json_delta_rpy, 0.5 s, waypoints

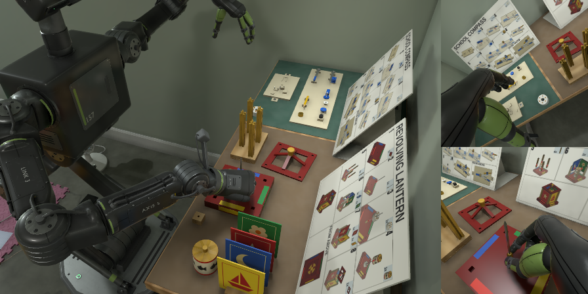R 526 -9 841, -19 59 -78, 95 31 1, 0, tips 15 36 125, 16 58 126, 6 44 68, -10 41 61, -22 40 55. L 351 384 1057, 0 0 -100, -100 0 0, 96, tips 15 12 123, 21 -106 124, 4 -106 125, -13 -107 122, -28 -104 102. Base. Camera 747 -643 1540, -30 70 -65, 92 38 -2

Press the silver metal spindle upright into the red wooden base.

{"right": {"position": {"x": -0.5, "y": -0.2, "z": -3.1}, "rotation": {"roll": -0.4, "pitch": 0.1, "yaw": 0.0}, "thumb": {"thumb_x": 0.6, "thumb_y": 5.8, "thumb_z": -1.7}, "index": {"index_x": 0.6, "index_y": -5.0, "index_z": -1.2}, "middle": {"middle_x": -0.1, "middle_y": -0.2, "middle_z": 0.6}, "ring": {"ring_x": -0.1, "ring_y": 0.1, "ring_z": -0.3}, "little": {"little_x": 0.3, "little_y": 0.0, "little_z": 0.0}}, "left": {"position": {"x": 0.1, "y": 0.0, "z": 0.0}}, "base": {"forward": 0.1, "left": 0.1, "turn_left": 0.0}}
